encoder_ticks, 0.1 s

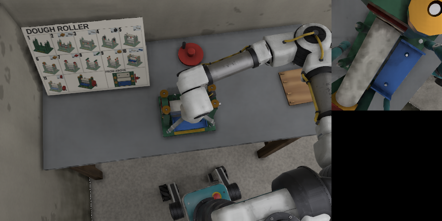R joints 85 21 -98 112 -110 86 102, 401 25 68, 18 -5 -98, -97 14 -19, 170, tips 0 -91 199, 80 46 200, -80 46 200. Torso joints 376. Base. Camera 93 207 1179, 30 -9 -95, -29 -96 0
3015,2281,929,3327,792,3027,3213,170,0,-91,199,80,46,200,-80,46,200,376,0,0,2048

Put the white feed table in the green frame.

3051,2282,965,3344,842,3061,3214,168,0,-90,199,79,45,200,-79,45,200,376,0,0,2048
